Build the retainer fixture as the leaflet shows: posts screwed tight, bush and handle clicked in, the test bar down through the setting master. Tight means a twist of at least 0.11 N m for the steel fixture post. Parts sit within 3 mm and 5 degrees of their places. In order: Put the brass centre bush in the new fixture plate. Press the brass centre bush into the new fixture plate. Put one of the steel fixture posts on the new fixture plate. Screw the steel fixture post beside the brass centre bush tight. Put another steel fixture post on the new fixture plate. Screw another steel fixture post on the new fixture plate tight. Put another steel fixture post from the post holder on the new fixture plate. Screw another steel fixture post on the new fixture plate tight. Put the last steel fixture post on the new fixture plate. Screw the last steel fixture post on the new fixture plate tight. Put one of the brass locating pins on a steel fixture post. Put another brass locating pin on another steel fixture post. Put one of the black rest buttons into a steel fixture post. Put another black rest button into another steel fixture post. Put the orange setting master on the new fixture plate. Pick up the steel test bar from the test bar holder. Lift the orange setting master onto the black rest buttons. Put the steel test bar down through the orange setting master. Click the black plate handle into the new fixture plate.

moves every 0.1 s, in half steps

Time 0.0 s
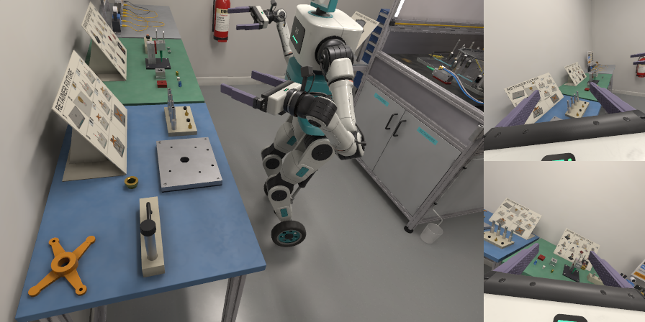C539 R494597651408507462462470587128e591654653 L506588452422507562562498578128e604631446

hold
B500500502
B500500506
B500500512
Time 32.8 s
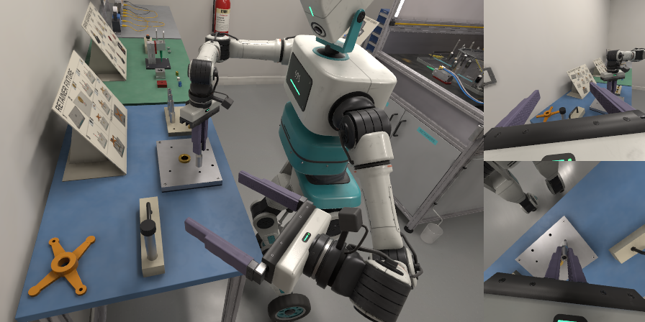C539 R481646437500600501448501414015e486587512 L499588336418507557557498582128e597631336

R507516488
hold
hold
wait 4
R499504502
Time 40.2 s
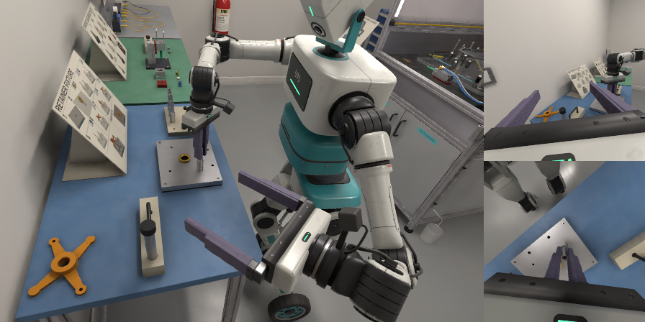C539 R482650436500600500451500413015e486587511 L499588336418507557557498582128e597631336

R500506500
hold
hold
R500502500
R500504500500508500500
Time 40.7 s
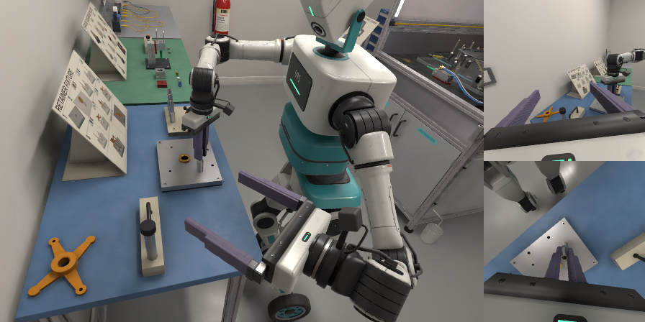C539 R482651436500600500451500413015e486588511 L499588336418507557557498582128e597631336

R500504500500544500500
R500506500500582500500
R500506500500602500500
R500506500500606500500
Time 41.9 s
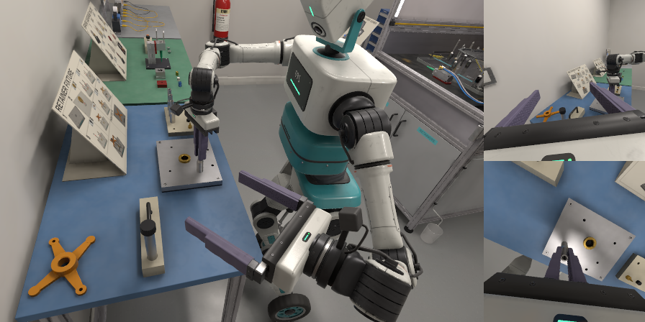C539 R482651436500600500450500587015e487592511 L499588336418507557557498582128e597631336

R502506501500606500500
R502506501500606500500
R500506500500606500500
R500506500500606500500
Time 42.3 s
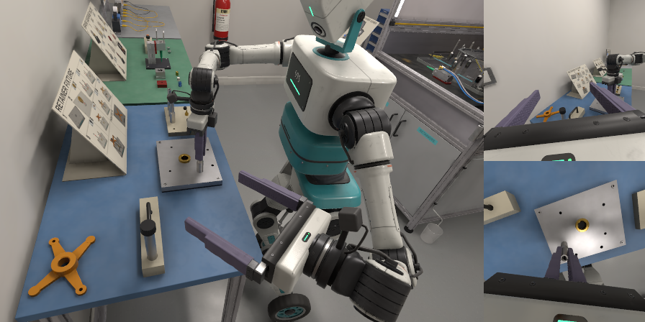C539 R482651436500600500527500596015e487594511 L499588336418507557557498582128e597631336

R500506500500606500500
R500506500500606500500
R500506500500606500500
R500506500500598500500
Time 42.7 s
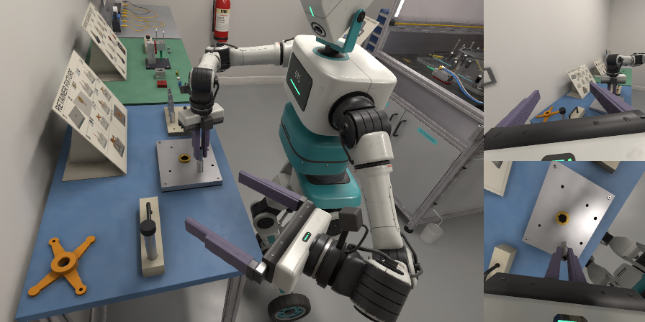C539 R482651436500600500587500549015e487596511 L499588336418507557557498582128e597631336

R500506500500562500500
hold
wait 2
R500500500
hold
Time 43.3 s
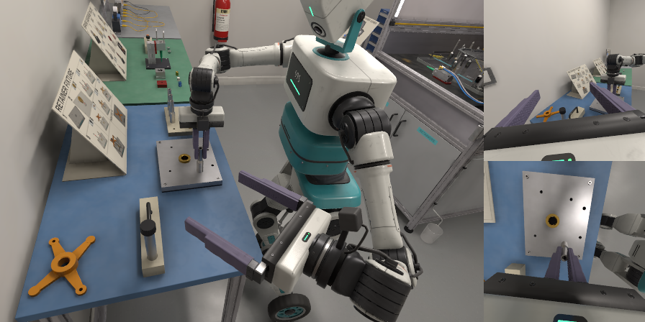C539 R482651436500600500597500524015e487597510 L499588336418507557557498582128e597631336

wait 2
R500504500500500500510
R500506500500494500507
R500506500500456500500
R500506500500414500500
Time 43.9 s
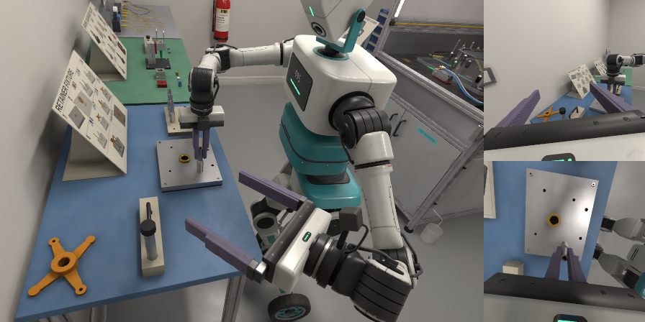C539 R482651436500600500593500536020e487596510 L499588336418507557557498582128e597631336

R500506500500396500500
R500500500499392502500
R500500500499392502500
R500500500500392500500
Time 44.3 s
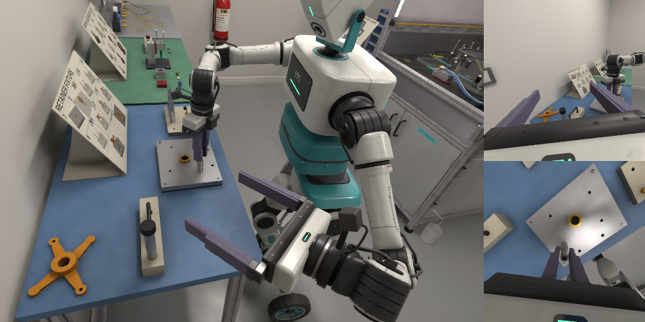C539 R482652436500600500538500592022e487594511 L499588336418507557557498582128e597631336

R500500500500392500500
R500500500500392500500
R500500500500392500500
R500500500500392500500
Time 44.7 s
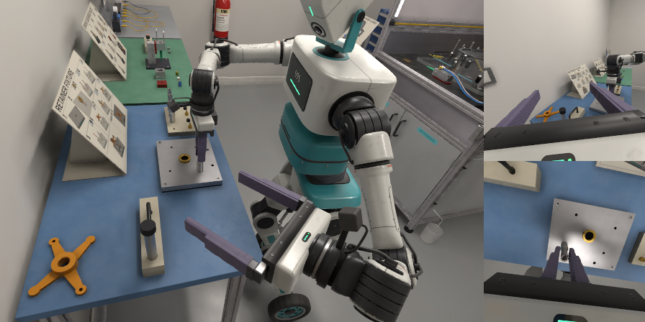C539 R482652436500600500459500591022e487592511 L499588336418507557557498582128e597631336

R500500500500392500500
R500500500500392500500
R500500500500392500500
R500500500500392500500
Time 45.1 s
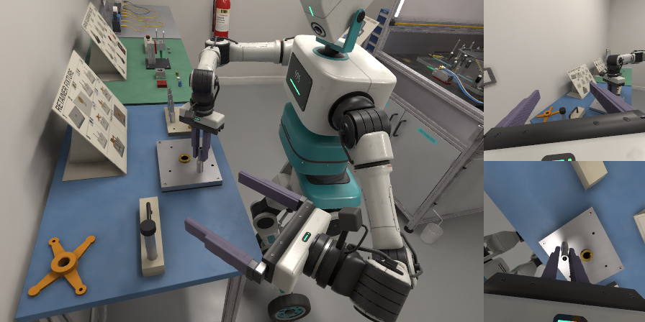C539 R482652436500600500405500532022e486590511 L499588336418507557557498582128e597631336

R500500500500392500500
R500500500500392500500
R500500500500392500500
R500500500500392500500
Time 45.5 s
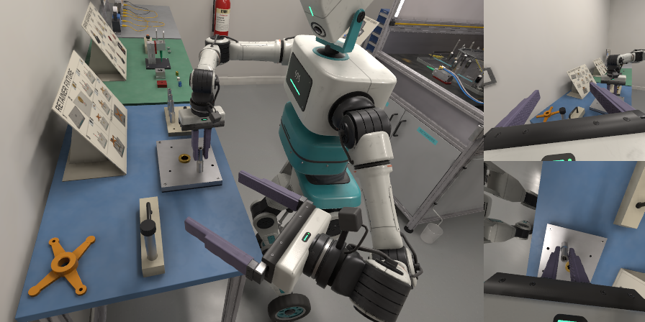C539 R482652436500600500412500453022e486589511 L499588336418507557557498582128e597631336

R500500500500392500500
R500500500500392500500
R500500500500392500500
R500500500500392500500
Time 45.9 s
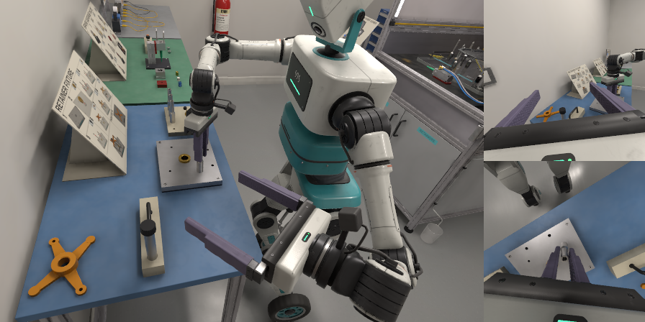C539 R482652436500600499474499403022e486588512 L499588336418507557557498582128e597631336

R500500500502392501500
R500500500502392501500
R500500500500392500500
R500500500500392500500
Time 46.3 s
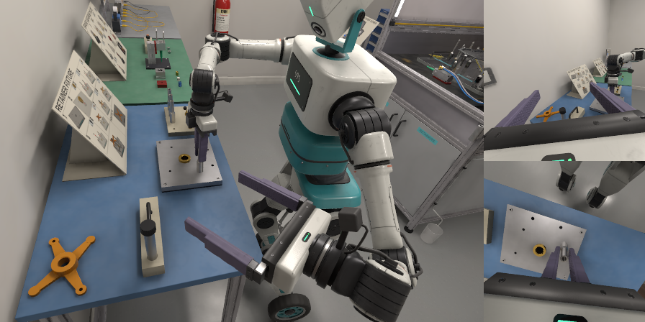C539 R482652436500600500553500415022e486587512 L499588336418507557557498582128e597631336

R500500500500392500500
R501500498500400500500
R498500499502438501500
R500500500502478501500
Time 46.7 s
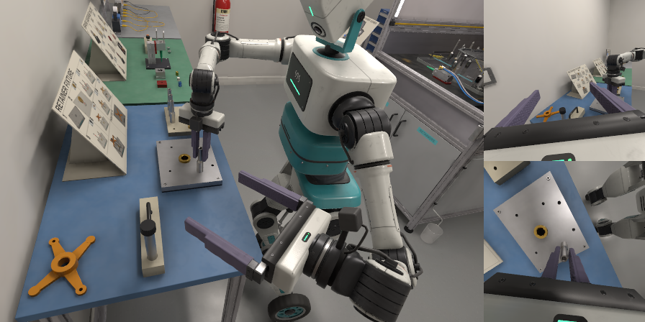C539 R482652436500600500594500467022e486586511 L499588336418507557557498582128e597631336

R500500500500496500500
hold
hold
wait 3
R499500502
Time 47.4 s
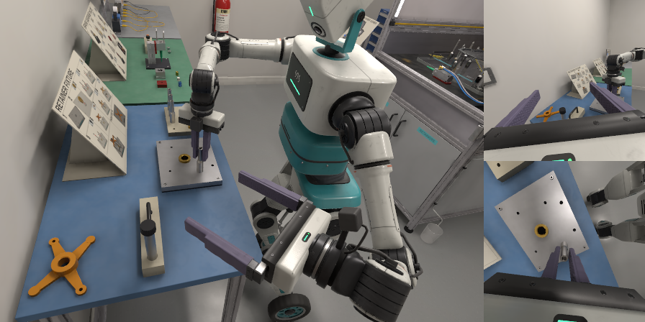C539 R482652436500600500595500468022e486586511 L499588336418507557557498582128e597631336

hold
hold
hold
R500500500500500500478
R500500500500508500500
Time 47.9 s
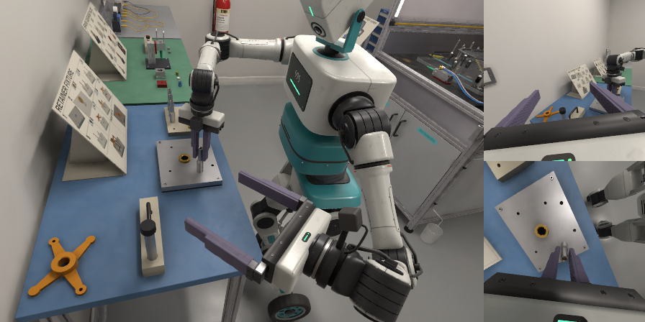C539 R482652437500600500595500468022e486586512 L499588336418507557557498582128e597631336

R500500500500546500500
R500502500500586500500
R500502500500604500500
R500500500500608500500
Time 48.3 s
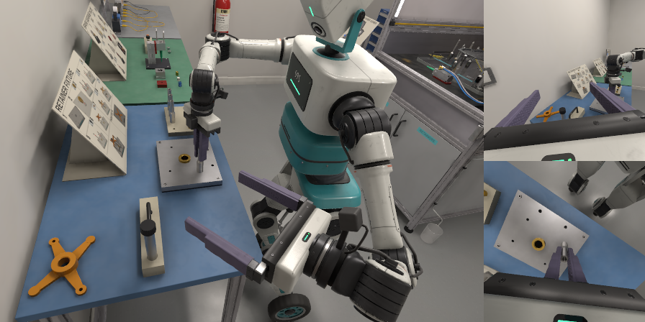C539 R482652436500600500557500418016e486586512 L499588336418507557557498582128e597631336

R500500500500610500500
R500502500500610500500
R500502500500608500500
R500502500500608500500
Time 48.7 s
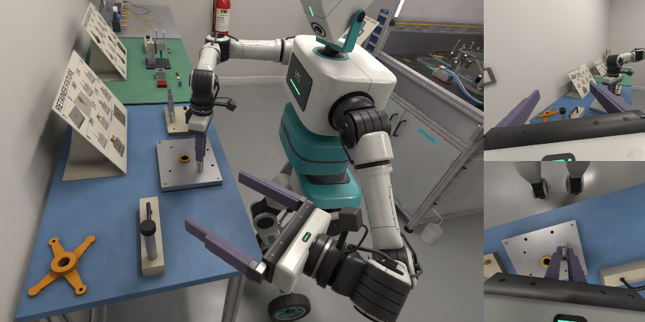C539 R482652436500600500478500402016e486587511 L499588336418507557557498582128e597631336

R500502500500608500500e501512498
R500502500500608500500
R500502500500608500500
R500502500500610500500
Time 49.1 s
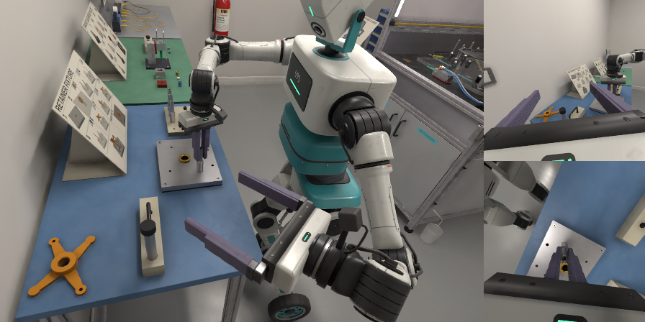C539 R482652436500600500414500449016e486589511 L499588336418507557557498582128e597631336

R500502500500610500500
R500502500500608500500
R500502500500608500500
R500502500500608500500
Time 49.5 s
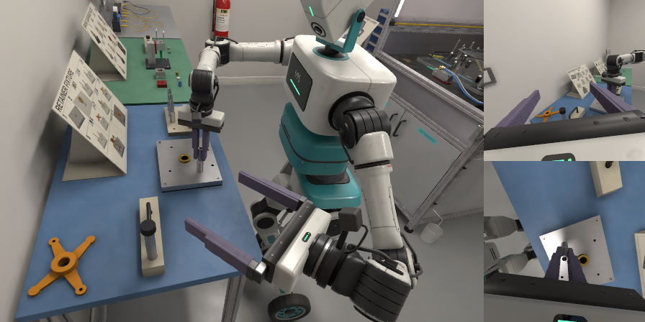C539 R482652436500600500404500529016e486590511 L499588336418507557557498582128e597631336

R502502501500608500500
R502502501500608500500
R502502501500608500500
R502502501500608500500
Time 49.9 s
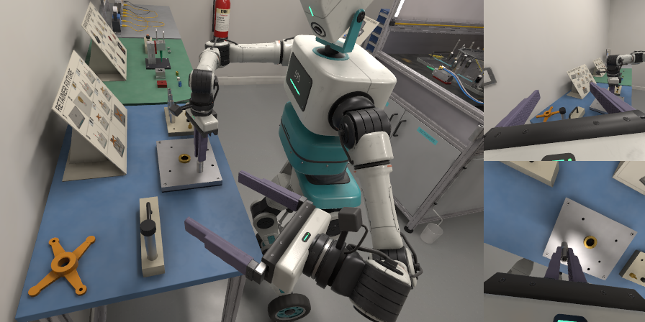C539 R482652436500600500456500590016e487592511 L499588336418507557557498582128e597631336

R502502501500608500500
R502502501500608500500
R502502501500610500500
R502502501500610500500e503518499
